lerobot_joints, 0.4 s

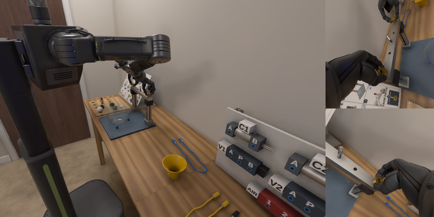R joints 92 38 -116 119 42 -77 110, 492 -129 228, 0 1 -100, 96 -27 0, 16, tips 11 26 104, 19 53 104, 4 55 105, -9 35 47, -18 35 43. L joints 99 36 -124 94 103 -25 -12, 545 95 227, 0 2 -100, -50 87 2, 16, tips 13 -25 104, 19 -55 105, 4 -52 105, -9 -35 47, -18 -35 43. Torso joints 852. Base. Camera -139 -853 590, 65 62 -44, 69 -72 2
{"right_j1.pos": 92.3, "right_j2.pos": 38.0, "right_j3.pos": -115.9, "right_j4.pos": 118.7, "right_j5.pos": 41.6, "right_j6.pos": -76.5, "right_j7.pos": 110.1, "right_grip.pos": 20, "right_thumb_x.pos": 11.4, "right_thumb_y.pos": 25.6, "right_thumb_z.pos": 103.7, "right_index_x.pos": 19.4, "right_index_y.pos": 53.2, "right_index_z.pos": 104.2, "right_middle_x.pos": 4.0, "right_middle_y.pos": 55.0, "right_middle_z.pos": 105.1, "right_ring_x.pos": -8.5, "right_ring_y.pos": 35.0, "right_ring_z.pos": 47.0, "right_little_x.pos": -18.4, "right_little_y.pos": 35.2, "right_little_z.pos": 42.6, "left_j1.pos": 98.5, "left_j2.pos": 36.5, "left_j3.pos": -124.0, "left_j4.pos": 94.0, "left_j5.pos": 102.9, "left_j6.pos": -24.9, "left_j7.pos": -12.0, "left_grip.pos": 20, "left_thumb_x.pos": 13.0, "left_thumb_y.pos": -24.8, "left_thumb_z.pos": 103.9, "left_index_x.pos": 19.3, "left_index_y.pos": -55.0, "left_index_z.pos": 105.4, "left_middle_x.pos": 4.4, "left_middle_y.pos": -52.1, "left_middle_z.pos": 104.5, "left_ring_x.pos": -8.8, "left_ring_y.pos": -35.3, "left_ring_z.pos": 47.3, "left_little_x.pos": -18.2, "left_little_y.pos": -34.8, "left_little_z.pos": 42.7, "t1.pos": 851.7, "forward.pos": 0.0, "left.pos": 0.0, "turn_left.pos": 0.0}

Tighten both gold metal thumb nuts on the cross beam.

{"right_j1.pos": 105.6, "right_j2.pos": 17.9, "right_j3.pos": -131.1, "right_j4.pos": 107.8, "right_j5.pos": 70.2, "right_j6.pos": -80.8, "right_j7.pos": 146.7, "right_grip.pos": 1, "right_thumb_x.pos": 13.4, "right_thumb_y.pos": 55.6, "right_thumb_z.pos": 89.7, "right_index_x.pos": 17.3, "right_index_y.pos": 39.2, "right_index_z.pos": 99.2, "right_middle_x.pos": 4.5, "right_middle_y.pos": 37.6, "right_middle_z.pos": 96.9, "right_ring_x.pos": -8.6, "right_ring_y.pos": 35.2, "right_ring_z.pos": 46.9, "right_little_x.pos": -18.1, "right_little_y.pos": 35.3, "right_little_z.pos": 42.4, "left_j1.pos": 83.4, "left_j2.pos": 29.3, "left_j3.pos": -101.3, "left_j4.pos": 67.5, "left_j5.pos": 128.5, "left_j6.pos": -66.3, "left_j7.pos": -84.5, "left_grip.pos": 1, "left_thumb_x.pos": 15.8, "left_thumb_y.pos": -52.7, "left_thumb_z.pos": 90.9, "left_index_x.pos": 17.3, "left_index_y.pos": -37.0, "left_index_z.pos": 98.4, "left_middle_x.pos": 4.9, "left_middle_y.pos": -39.1, "left_middle_z.pos": 98.5, "left_ring_x.pos": -9.0, "left_ring_y.pos": -35.2, "left_ring_z.pos": 47.4, "left_little_x.pos": -17.9, "left_little_y.pos": -34.8, "left_little_z.pos": 42.6, "t1.pos": 850.5, "forward.pos": -0.1, "left.pos": 0.1, "turn_left.pos": 0.0}
